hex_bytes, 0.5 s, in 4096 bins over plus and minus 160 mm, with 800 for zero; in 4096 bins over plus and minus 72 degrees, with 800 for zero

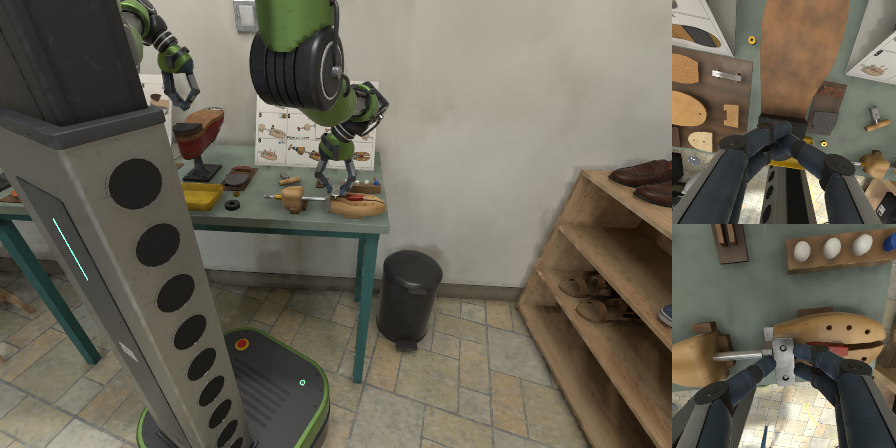R 8 403 775, 0 100 0, 100 0 -6, 17, tips 0 -17 145, 12 18 146, -12 17 146. L -435 238 965, 0 100 0, 100 0 3, 0, tips 0 0 142, 12 0 145, -12 -2 145. Base. Camera 1265, 1 56 83, 100 -2 0

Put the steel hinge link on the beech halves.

8017FF84A800800800FAA800800800800800800800800800804802801800800800FEC800800800800800800800800800800800800
